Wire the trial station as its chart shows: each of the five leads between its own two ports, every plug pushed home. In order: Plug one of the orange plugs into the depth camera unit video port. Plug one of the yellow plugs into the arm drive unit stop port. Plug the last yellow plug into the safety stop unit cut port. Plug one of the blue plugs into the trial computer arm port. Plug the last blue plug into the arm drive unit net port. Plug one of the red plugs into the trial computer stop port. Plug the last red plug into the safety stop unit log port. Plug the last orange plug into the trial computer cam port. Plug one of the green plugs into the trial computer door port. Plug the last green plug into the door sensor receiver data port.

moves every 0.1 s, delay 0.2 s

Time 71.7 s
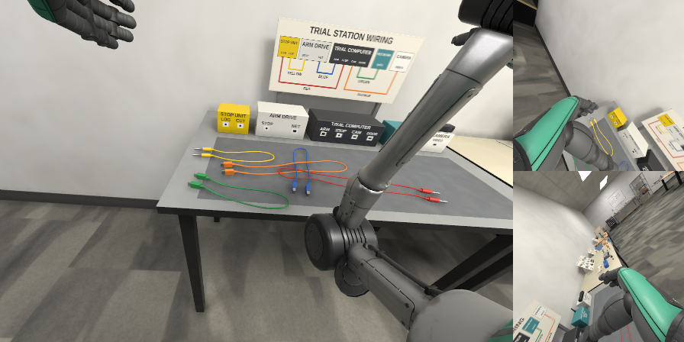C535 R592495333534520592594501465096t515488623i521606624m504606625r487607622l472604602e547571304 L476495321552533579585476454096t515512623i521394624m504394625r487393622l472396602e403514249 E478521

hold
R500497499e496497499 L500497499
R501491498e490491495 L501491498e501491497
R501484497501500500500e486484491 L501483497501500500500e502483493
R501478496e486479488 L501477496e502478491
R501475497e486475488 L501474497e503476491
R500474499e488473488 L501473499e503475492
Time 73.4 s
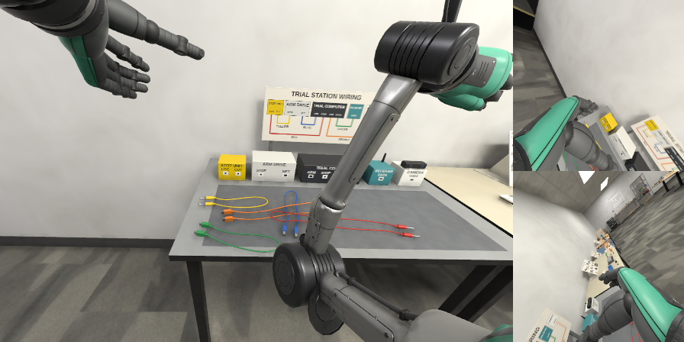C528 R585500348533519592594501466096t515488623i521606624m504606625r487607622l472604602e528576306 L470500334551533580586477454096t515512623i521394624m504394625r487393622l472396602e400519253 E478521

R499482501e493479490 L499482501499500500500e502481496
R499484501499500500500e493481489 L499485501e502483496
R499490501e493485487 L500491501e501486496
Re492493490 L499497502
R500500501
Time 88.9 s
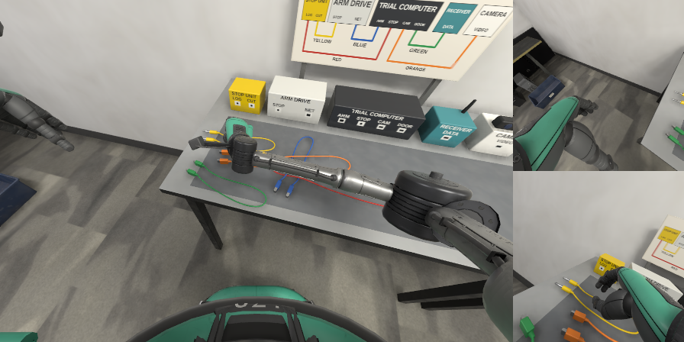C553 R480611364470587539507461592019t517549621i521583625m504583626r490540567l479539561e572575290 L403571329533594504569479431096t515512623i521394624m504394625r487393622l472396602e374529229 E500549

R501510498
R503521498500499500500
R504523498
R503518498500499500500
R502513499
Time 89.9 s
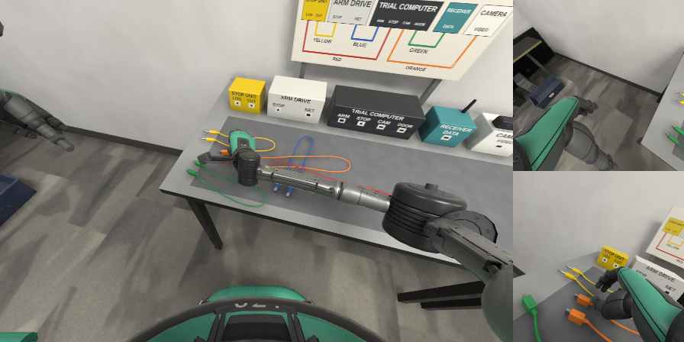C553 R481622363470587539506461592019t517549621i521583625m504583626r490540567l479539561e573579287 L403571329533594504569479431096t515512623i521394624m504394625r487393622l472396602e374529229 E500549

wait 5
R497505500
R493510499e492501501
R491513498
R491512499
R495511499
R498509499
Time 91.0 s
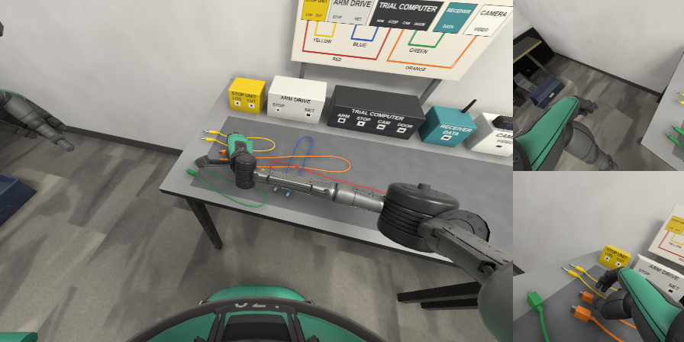C553 R479626363470587539505461592019t517549621i521583625m504583626r490540567l479539561e570580287 L403572329533594504569479431096t515512623i521394624m504394625r487393622l472396602e374529229 E500549

Rt500497500
Rt499492502
Rt498487503
Rt497484504
Rt497483505
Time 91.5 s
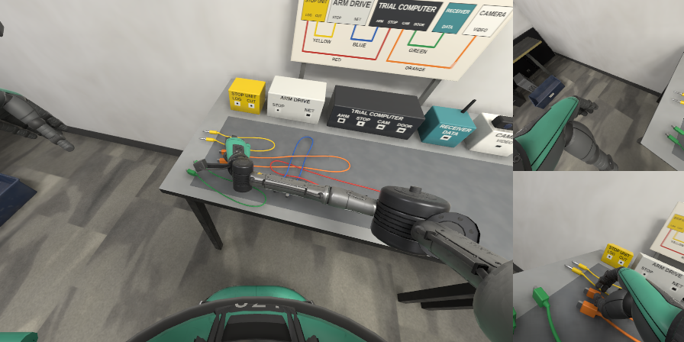C553 R477628363469587539506461592014t518554618i521583625m504583626r490540567l479539561e567581287 L403571329533594504569479431096t515512623i521394624m504394625r487393622l472396602e374529229 E500549

Rt497483505
Rt497484506
Rt497486506
Rt497488506
Rt497491505
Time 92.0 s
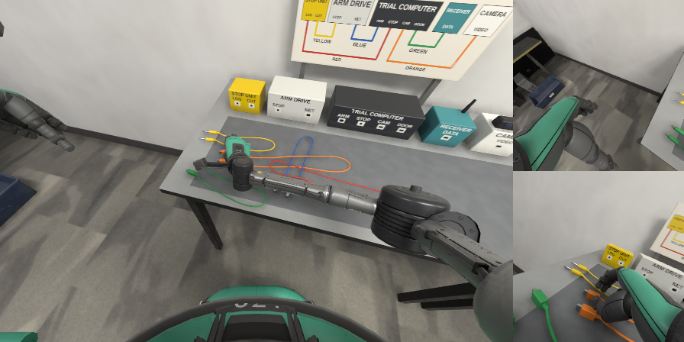C553 R477628363469587539506461592020t517548620i521583625m504583626r490540567l479539561e568580287 L403572329533594504569479431096t515512623i521394624m504394625r487393622l472396602e374529229 E500549

R502503499t497493503
R503494499t498495501
R505488500t498497499
R507484500t500501498
R508486500t502505497
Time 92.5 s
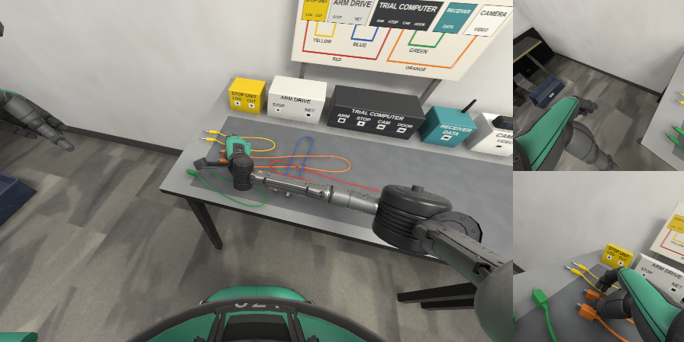C553 R478627363470587538505461592025t515544624i521583625m504583626r490540567l479539561e569580286 L403572329533594504569479431096t515512623i521394624m504394625r487393622l472396602e374529229 E500549

R507490501t502505498e509494503
R504494501
hold
hold
hold
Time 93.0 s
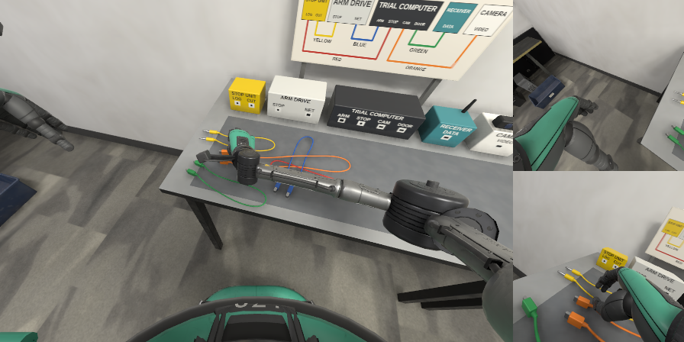C553 R481621363470587539506461592020t517548621i521583625m504583626r490540567l479539561e573578287 L403571329533594504569479431096t515512623i521394624m504394625r487393622l472396602e374529229 E500549

hold
R498501495
R495504489500501500500
R493506484500502500500
R492506482500503500500
R492506482500503500500
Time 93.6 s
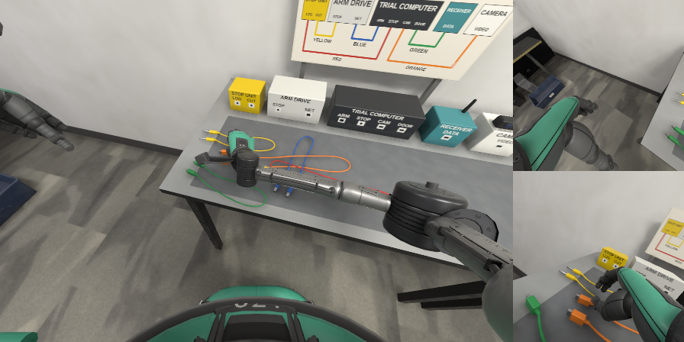C553 R480621361470587539506461592020t517549620i521583625m504583626r490540567l479539561e572579287 L403571329533594504569479431096t515512623i521394624m504394625r487393622l472396602e374529229 E500549

R493505485500502500500
R496504491
R497503495500501500500
R499505498
R500509499e498500500
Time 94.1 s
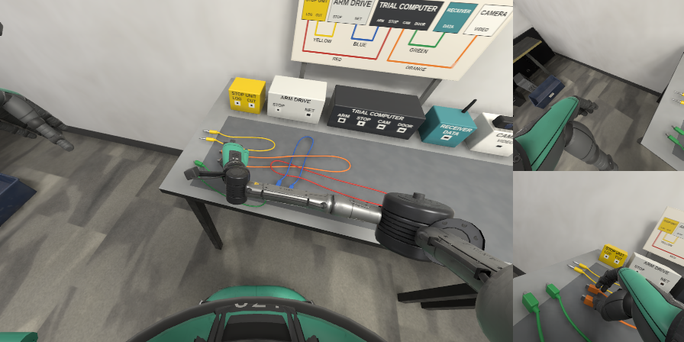C553 R477624353471587540510461592020t517549620i521583625m504583626r490540567l479539561e570583284 L403571329533594504569479431096t515512623i521394624m504394625r487393622l472396602e374529229 E500549

R500510499
R500508499
R500505497
R499502494
R499500490
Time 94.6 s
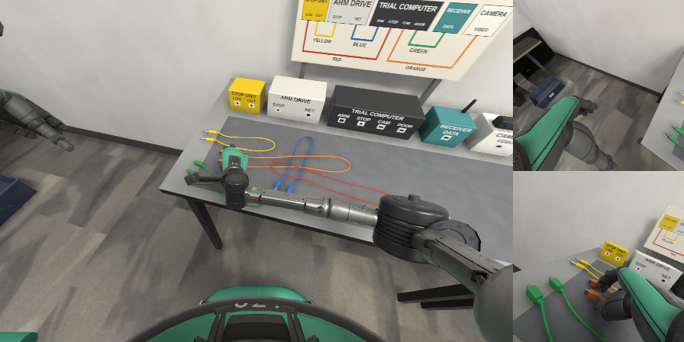C553 R476629352472587540510461591020t517549620i521583625m504583626r490540567l479539561e568584283 L403572329533594504569479431096t515512623i521394624m504394625r487393622l472396602e374529229 E500549

R499500489
R499500489i499499500
R499500489i499499501
R500499492i498499501
R500498497
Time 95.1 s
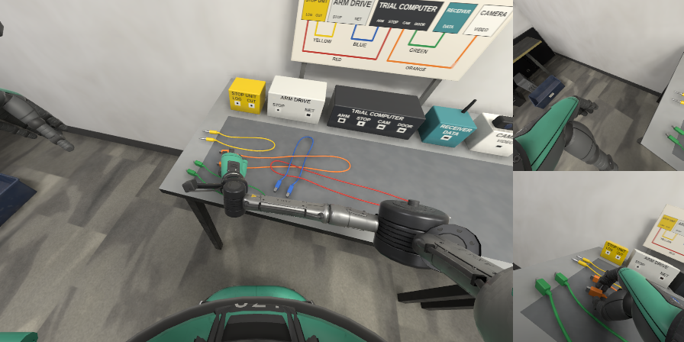C553 R476629347472587540510461591020t517549620i521583625m504583626r490540567l479539561e569585282 L403572329533594504569479431096t515512623i521394624m504394625r487393622l472396602e374529229 E500549

R500494501i500499500
R500490503i501500499
R500487504e501494506
R501486506e502493507
R503490511500499500500e503494506
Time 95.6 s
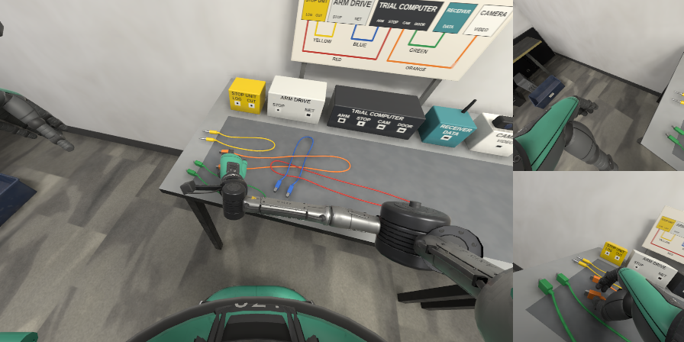C553 R476627346472587540510461591019t517549620i520582626m504583626r490540567l479539561e570585281 L403572329533594504569479431096t515512623i521394624m504394625r487393622l472396602e374529229 E500549

R505495516e504494505
R508498521500498500500
R509497525500497500500
R508497524500497500500
R507497521500498500500
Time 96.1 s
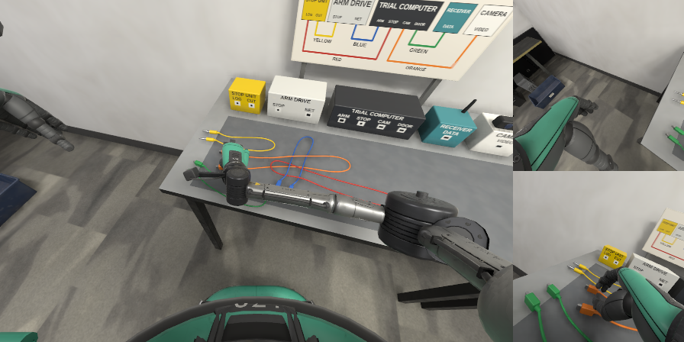C553 R478622353471587540509461592019t517549620i521582625m504583626r490540567l479539561e571582285 L403571329533594504569479431096t515512623i521394624m504394625r487393622l472396602e374529229 E500549

R505499514500499500500
R503499508500499500500
hold
R501499501
hold
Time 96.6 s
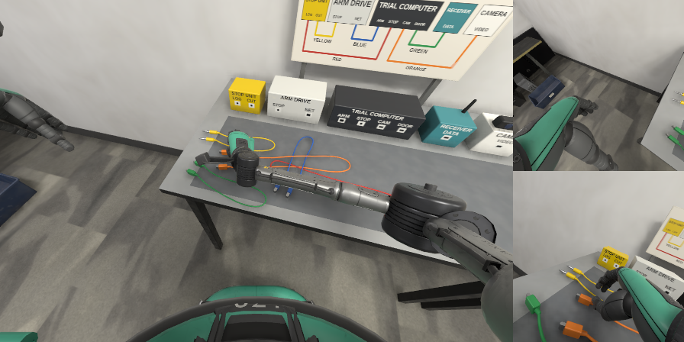C553 R481622362470587538505461592019t517549620i521582625m504583626r490540567l479539561e572579287 L403572329533594504569479431096t515512623i521394624m504394625r487393622l472396602e374529229 E500549

hold
hold
R497506499
R494511499e493501500
R492514499500499500500e492502500
R493513500e492503499
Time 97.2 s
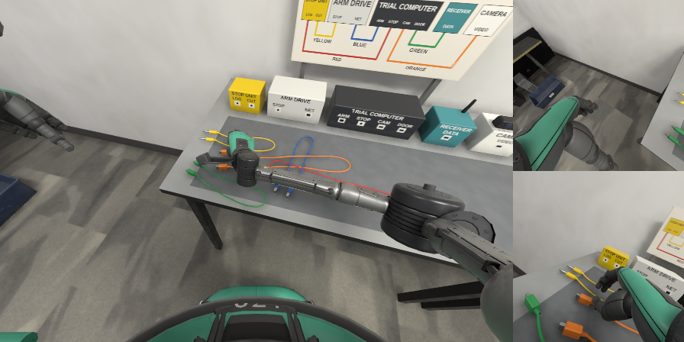C553 R480623362470587539505461592019t517549620i521582625m504583626r490540567l479539561e572579287 L403571329533594504569479431096t515512623i521394624m504394625r487393622l472396602e374529229 E500549

R497512500e494504498
R499508500e497502499
hold
R500501500
hold
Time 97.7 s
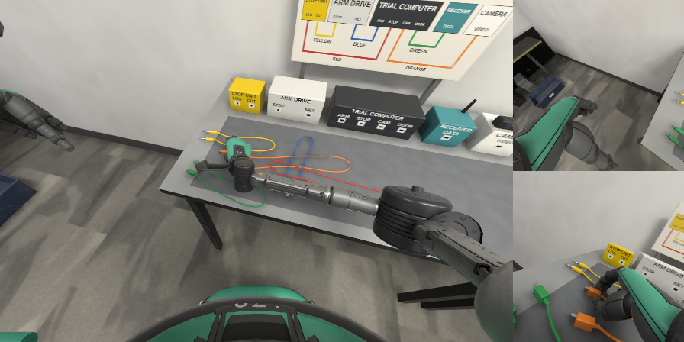C553 R478629362469587538504461592019t517549620i521582625m504583626r490540567l479539561e568580286 L403572329533594504569479431096t515512623i521394624m504394625r487393622l472396602e374529229 E500549

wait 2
R500501500
hold
R500501500t500500501
hold
Rt501500501
R500501501t501499500
hold
Rt500494502i500493500m500493499
Rt499491504i502493502m499491502
Rt498489505i502493502m499491502
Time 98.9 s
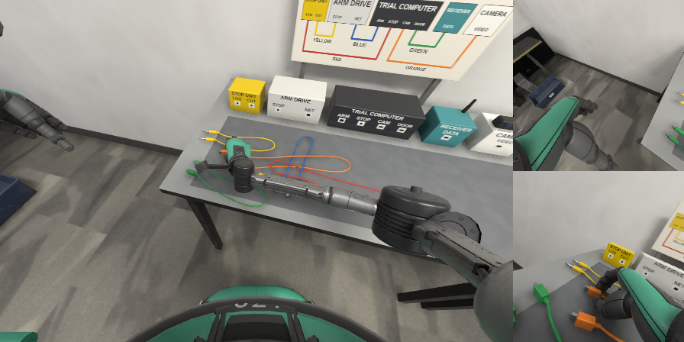C553 R478630363470587538504461592017t518551620i521582625m504583626r490540567l479539561e568581286 L403571329533594504569479431096t515512623i521394624m504394625r487393622l472396602e374529229 E500549

Rt498487505i501493501m499491501
R500502499500500500500t497486505i500490500m500489499
Rt497485505i500489499m500488498
Rt496484504i500488498m501488497
Ri499487497m501487496
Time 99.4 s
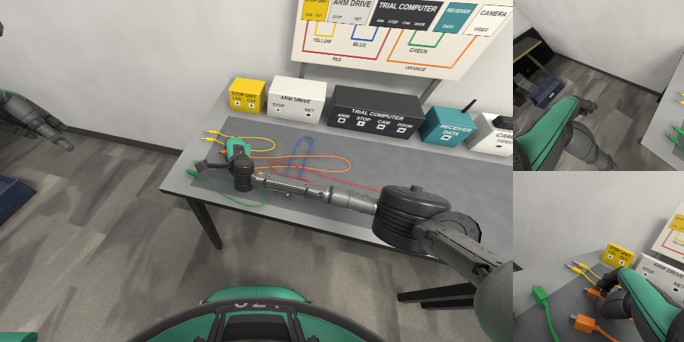C553 R478629363469587539504460592008t517548622i522572627m503569627r490540567l479539561e568580286 L403571329533594504569479431096t515512623i521394624m504394625r487393622l472396602e374529229 E500549

Rt496488503i499486497m501487495
Rt495492502i498487497m501486494
Rt495496500i498487496m501486493
Rt495501499i498486496
Rt494505498i499487496
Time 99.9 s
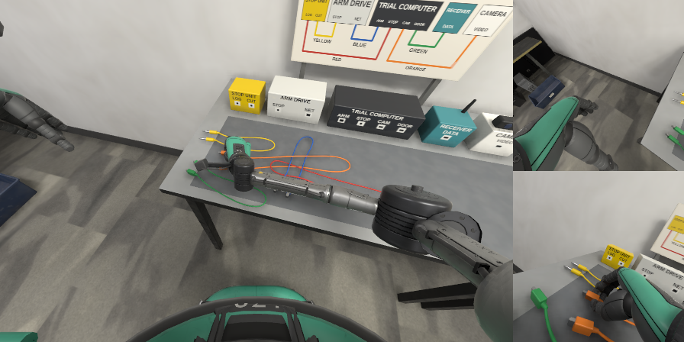C553 R478628364469586540505460591005t517543624i522565627m504561626r490540567l479539561e568580287 L403571329533594504569479431096t515512623i521394624m504394625r487393622l472396602e374529229 E500549

Rt495511496i500500499m500501498
Rt495517494i500509500m500507499
R500506498t496521491i499508500m501507499
Rt496520490i498509499m502507498
Rt498515492i498510499m503507498
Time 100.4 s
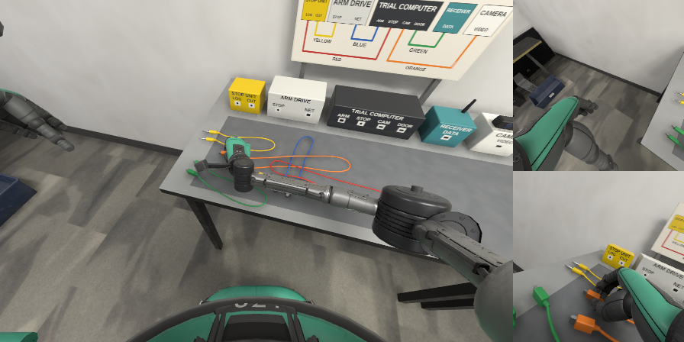C553 R477629363469587539504460592006t517547622i522570626m503565625r490540567l479539561e568581287 L403571329533594504569479431096t515512623i521394624m504394625r487393622l472396602e374529229 E500549

Rt502507495i499511499m502507497
Rt507495501i502509500m501508498
Rt507483506i504503501m498510499
Rt502485507i502493501m497501503
Rt499493504i500492500m498498502
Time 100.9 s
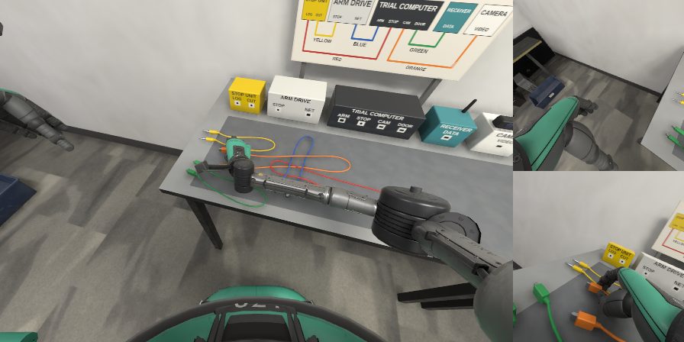C553 R478630363469587539504461592009t516561615i520588626m506582623r490540567l479539561e568581286 L403571329533594504569479431096t515512623i521394624m504394625r487393622l472396602e374529229 E500549

Rt497499501i498495499
Rt495499501
Rt494500501
R501499500t495500500
R502492501
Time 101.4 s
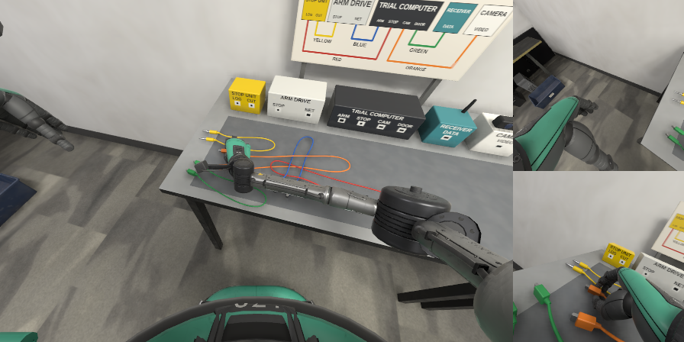C553 R477630363469587539504461592018t518550620i521582626m504584625r490540567l479539561e568581286 L403571329533594504569479431096t515512623i521394624m504394625r487393622l472396602e374529229 E500549

R503485501t500498499
R505482501t503498500
R507484500
R507488500i500501500
R505492500t501500501
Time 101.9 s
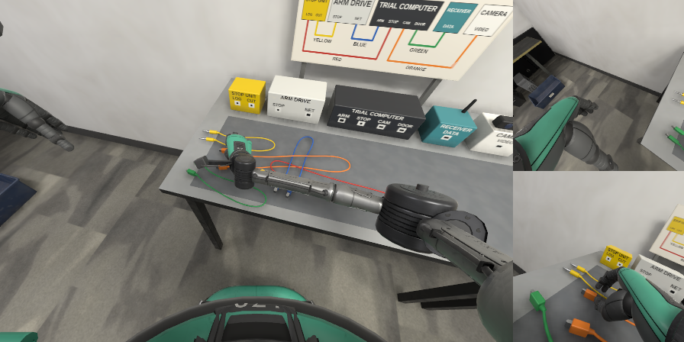C553 R479625363469587539504461592018t514549620i521582626m504583625r490540567l479539561e570579287 L403571329533594504569479431096t515512623i521394624m504394625r487393622l472396602e374529229 E500549

R503495501
hold
hold
hold
hold
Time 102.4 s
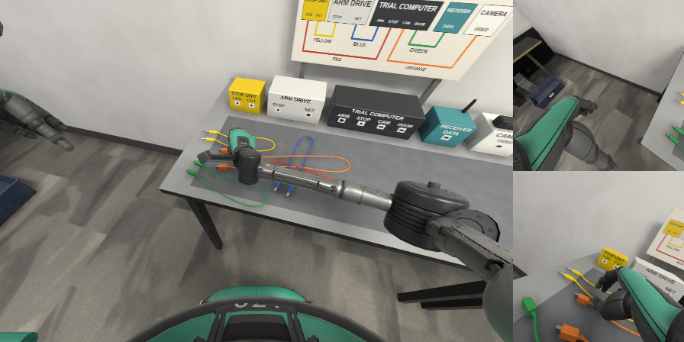C553 R481621363470587539504461592019t516549621i521583626m504583625r490540567l479539561e573578287 L403571329533594504569479431096t515512623i521394624m504394625r487393622l472396602e374529229 E500549

R496507501500501500500
R493514503500502500500
R491516504500503500500e484503500
R491515504500503500500e484502501
R495512502
R499509500
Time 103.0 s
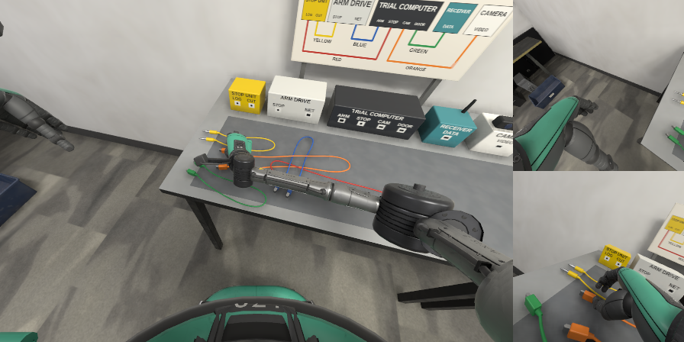C553 R478626365471587539507461592019t517549621i521583626m504583625r490540567l479539561e569580287 L403572329533594504569479431096t515512623i521394624m504394625r487393622l472396602e374529229 E500549

R501504500
hold
Rt501499500
hold
Rt501500499
Rt501501498
Rt500500499
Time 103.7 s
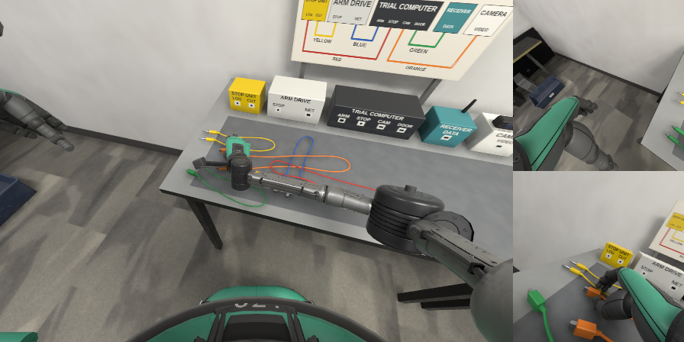C553 R477629365471587540508461592019t518550620i521583626m504583625r490540567l479539561e566581287 L403571329533594504569479431096t515512623i521394624m504394625r487393622l472396602e374529229 E500549

Rt499499501
hold
R500500500
R500501500
Rt500500501
Rt500500501
R500501500t500501500
hold
Rt499493503i500494500m500493500
Rt498487505i500491500m500491501
Rt498482506m500491501
Rt497479506m500490500
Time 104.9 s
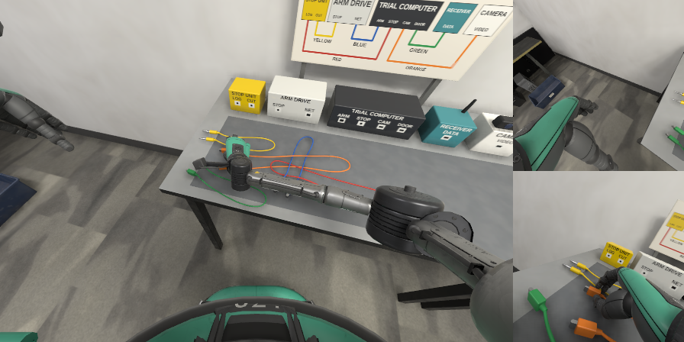C553 R477630365471587540508461592015t518552620i521582626m504582625r490540567l479539561e566581286 L403571329533594504569479431096t515512623i521394624m504394625r487393622l472396602e374529229 E500549

Rt497476506
Rt497475505
Rt497475505
Rt496476504
Rt496479504
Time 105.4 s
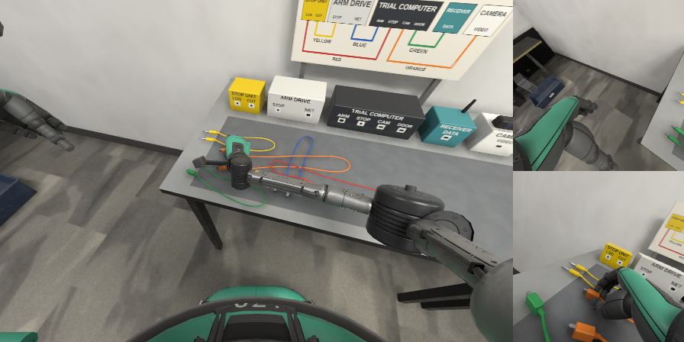C553 R477628366471587541508460591011t517545623i521574626m504568625r490540567l479539561e566580287 L403571329533594504569479431096t515512623i521394624m504394625r487393622l472396602e374529229 E500549

Rt495482503
Rt495485503
Rt495487503
Rt495488503
hold
Rt496487503i500498500m500498500
Rt499493503i501493501m500490499
Rt504511496
